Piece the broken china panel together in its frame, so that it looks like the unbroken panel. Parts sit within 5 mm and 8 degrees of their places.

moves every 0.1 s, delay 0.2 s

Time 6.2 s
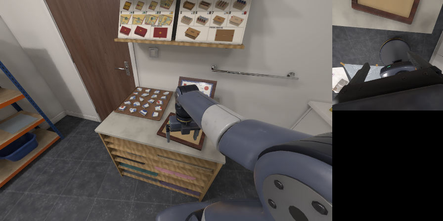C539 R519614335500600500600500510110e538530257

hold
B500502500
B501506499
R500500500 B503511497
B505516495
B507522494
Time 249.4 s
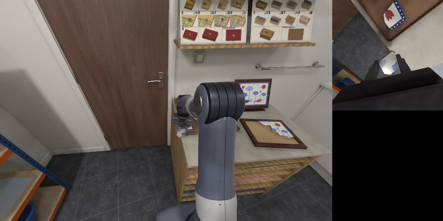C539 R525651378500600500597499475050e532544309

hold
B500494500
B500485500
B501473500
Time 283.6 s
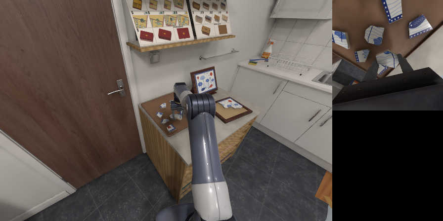C539 R523651413500600499600500503056e530567333

B502460563
B502462559
B502466554
B502470548
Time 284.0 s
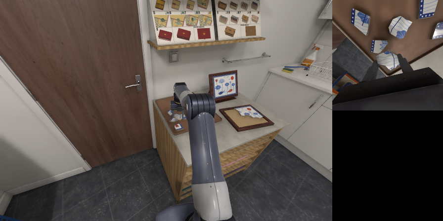C539 R523651413500600499600500503056e530567333

B501473543
B500476537
B500480531
B500485524
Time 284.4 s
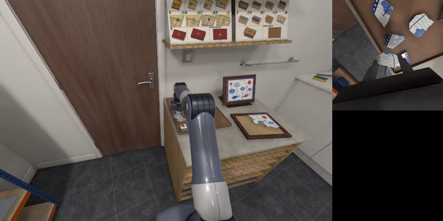C539 R523651413500600499600500503056e530567333

B501489517
B500493511
hold
hold
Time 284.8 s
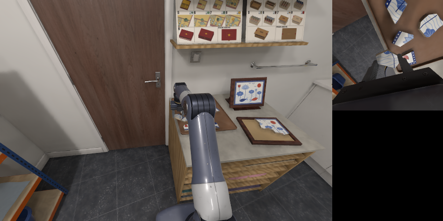C539 R523651413500600499600500503056e530567333

hold
hold
hold
B501495500
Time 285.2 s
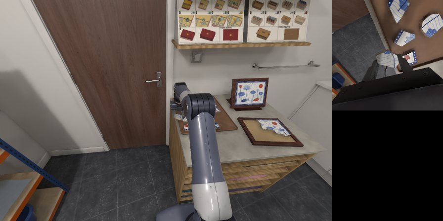C539 R523651413500600499600500503056e530567333

B502486500
B503475500
B504466500
B505458501
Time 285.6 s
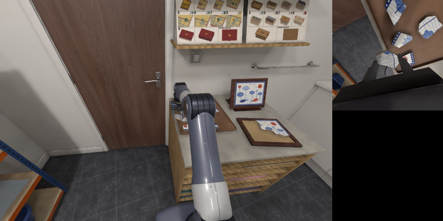C539 R523651413501600499600500503056e531567333

B506451501
B507444500
B508440500
B508435500
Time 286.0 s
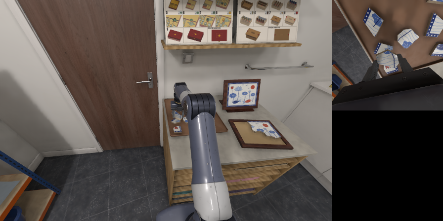C539 R523651413500600499600500503056e530567333

B508433500
B508432501
B508435501
B508438500
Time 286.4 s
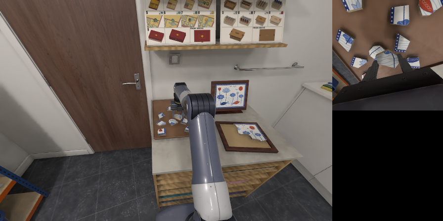C539 R523651413500600499600500503056e530567333

B507443500
B507448500
B506453500
B504463500
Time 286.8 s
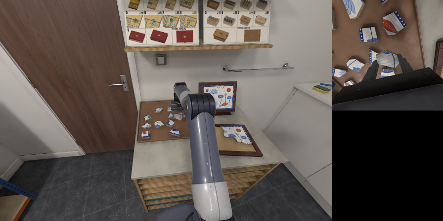C539 R523651413500600499600500503056e530567333

B503472501
B503481500
B502491500
hold
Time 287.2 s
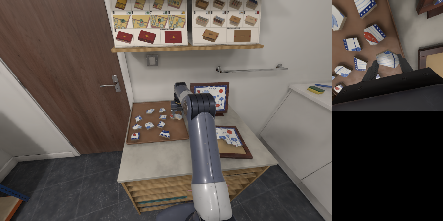C539 R523651413500600499600500503056e530567333

hold
hold
hold
R505499497
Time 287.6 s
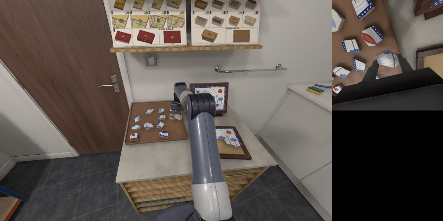C539 R523651413500600499600500503056e530567333

R511499493
R521498484
R530498477
R537498472
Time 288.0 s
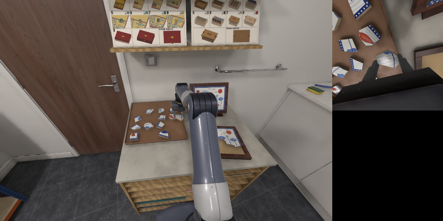C539 R528651410500600499600500503056e533563331

R541499470500499500500
R542499468
R542499468
R543501470
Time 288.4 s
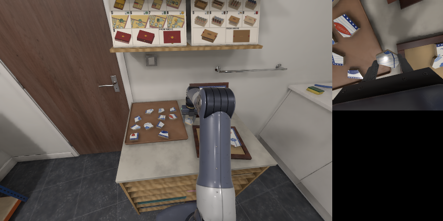C539 R545651398500600500600500504056e540554322

R542503472
R541503470
R540502469500499499500
R539503471
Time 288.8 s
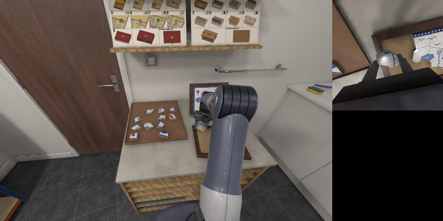C539 R563652385500600500600500504056e548549314

R540504472
R535505475499500500500
R531506478
R523507481
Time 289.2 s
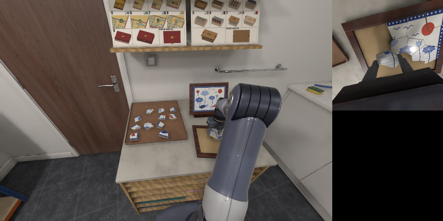C539 R580654373500600500600500505056e555546309

R516507485
R510508490
R506508494
R503505497
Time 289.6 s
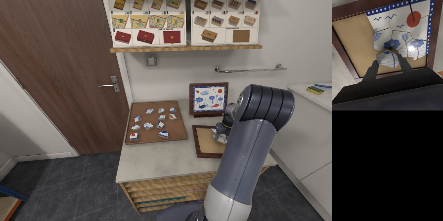C539 R588658366500600499600500505056e559546307

R501502499
hold
hold
hold
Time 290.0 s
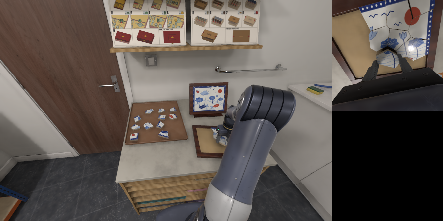C539 R589659366500600499600500505056e560547308

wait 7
R500500499
R499500499
hold
hold
hold
R500500500
hold
R500501500
R500502500500499500500
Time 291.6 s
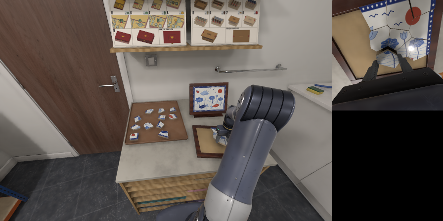C539 R588660366500600499600500505056e560547308

R500503500
R500503500
R500503500
R500503501
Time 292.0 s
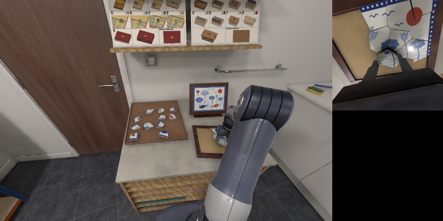C539 R589661366500600499600500505056e560548309

R500503501
R500502501
R500500501
R500499499
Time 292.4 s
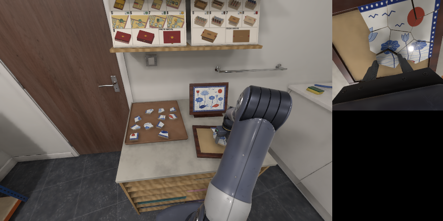C539 R589663367500600499600500505056e560548310

hold
hold
hold
hold
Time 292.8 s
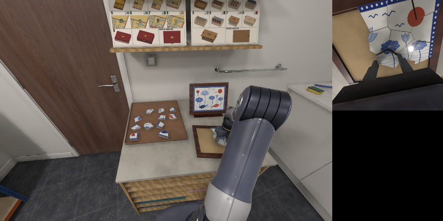C539 R589662367500600499600500505056e560548310

hold
R499499500
R500499501
R501499501
hold
R501499500501499500500
hold
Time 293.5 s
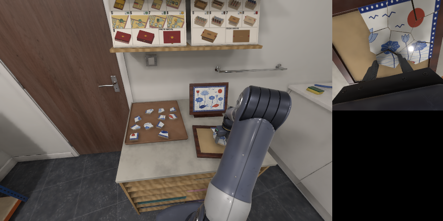C539 R589662367500600499600500505056e561548310

R500499500500500500500
hold
hold
R500499499
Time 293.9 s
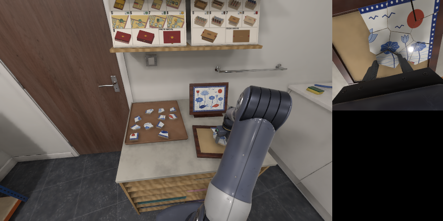C539 R589662367500600499600500506056e561548310

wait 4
R500500500500500500515
R500500500500500500509
R500499499
R500499499
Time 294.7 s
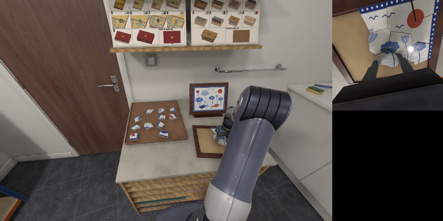C539 R589662367500600499600500506065e561549310

R500499499
R500498499
R499494499
R499490499
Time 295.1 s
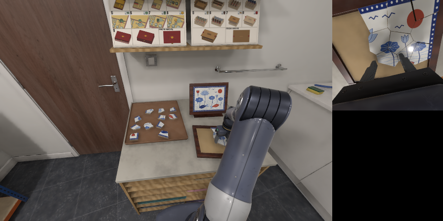C539 R589662367500600499600500506065e561548310

R499487499
R499486499
R499488499
R500492500
